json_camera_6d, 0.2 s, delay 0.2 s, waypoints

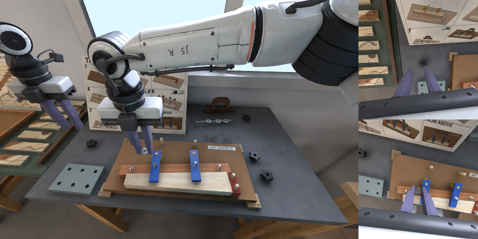R -102 86 397, 1 74 67, 100 0 -2, 21. L -365 19 462, 0 74 68, 100 -1 2, 35. Base. Camera 439, 0 -74 -67
{"right": {"position": [-0.102, 0.086, 0.397], "rotation": [0.015, -0.675, 0.738, 1.000, 0.003, -0.017], "gripper": 0.021}, "left": {"position": [-0.365, 0.019, 0.462], "rotation": [-0.020, -0.676, 0.736, 1.000, -0.011, 0.017], "gripper": 0.035}, "base": [0.000, 0.000, 0.000]}

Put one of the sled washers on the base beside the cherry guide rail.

{"right": {"position": [-0.146, 0.122, 0.390], "rotation": [-0.007, -0.675, 0.738, 1.000, -0.004, 0.006], "gripper": 0.000}, "left": {"position": [-0.365, 0.019, 0.462], "rotation": [-0.014, -0.673, 0.739, 1.000, -0.010, 0.010], "gripper": 0.035}, "base": [0.000, 0.000, 0.000]}
